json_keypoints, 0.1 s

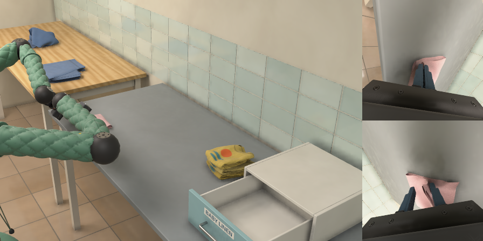R 654 -119 35, 67 2 -74, -74 6 -67, 37. L 622 -4 27, 66 -11 -74, 74 -6 67, 2. Base. Camera -136 -1909 1020, 53 72 -45, 81 -59 1
{"right": {"points": [573.1, -121.8, 123.5, 675.1, -120.8, 54.1, 632.8, -117.4, 15.6]}, "left": {"points": [541.8, 10.0, 115.8, 629.6, -4.2, 34.5, 613.6, -3.0, 19.9]}, "base": [0.0, 0.0, 0.000]}

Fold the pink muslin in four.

{"right": {"points": [579.0, -121.9, 128.1, 677.1, -120.7, 53.3, 632.8, -117.3, 17.1]}, "left": {"points": [541.8, 10.0, 115.7, 629.0, -4.1, 33.9, 614.3, -3.0, 20.4]}}
